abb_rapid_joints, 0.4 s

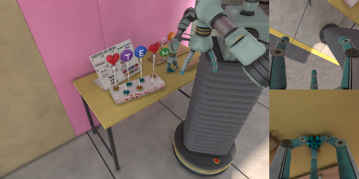R joints 68 53 -122 100 75 -53 92, 368 -337 15, 0 0 -100, 97 -24 0, 39, tips 0 -26 147, 24 14 147, -24 14 147. L joints 151 72 -114 131 -102 132 -63, 277 341 524, 0 1 -100, 26 -97 0, 142, tips 0 82 146, 71 -41 147, -71 -41 147. Torso joints 495. Base. Camera 398 1048 988, 17 -73 -66, -98 -19 -4
T_ROB_R: MoveAbsJ [68.1,53.3,-122.1,100.3,74.5,-53.5,91.5], vmax, fine, tool0;
T_ROB_R: g_MoveTo 39.0;
T_ROB_R: Set_thumb [0.0,-26.5,146.8];
T_ROB_R: Set_index [24.0,14.1,146.8];
T_ROB_R: Set_middle [-24.5,14.1,146.8];
T_ROB_L: MoveAbsJ [151.1,72.0,-114.1,131.1,-102.3,131.7,-63.4], vmax, fine, tool0;
T_ROB_L: g_MoveTo 142.1;
T_ROB_L: Set_thumb [0.0,82.0,146.2];
T_ROB_L: Set_index [71.4,-41.1,146.8];
T_ROB_L: Set_middle [-71.2,-41.2,146.5];
Set_torso [494.9];
Set_base [0.0,0.0,0.0];

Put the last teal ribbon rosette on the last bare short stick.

T_ROB_R: MoveAbsJ [71.4,55.7,-122.2,104.9,76.3,-57.0,92.9], vmax, fine, tool0;
T_ROB_R: g_MoveTo 22.3;
T_ROB_R: Set_thumb [0.0,-21.4,144.8];
T_ROB_R: Set_index [17.0,10.1,143.8];
T_ROB_R: Set_middle [-18.7,10.8,144.3];
T_ROB_L: MoveAbsJ [151.2,72.1,-114.1,131.2,-102.3,131.8,-63.4], vmax, fine, tool0;
T_ROB_L: Set_thumb [0.0,82.5,146.6];
T_ROB_L: Set_index [71.3,-41.0,146.9];
T_ROB_L: Set_middle [-71.4,-40.9,146.7];
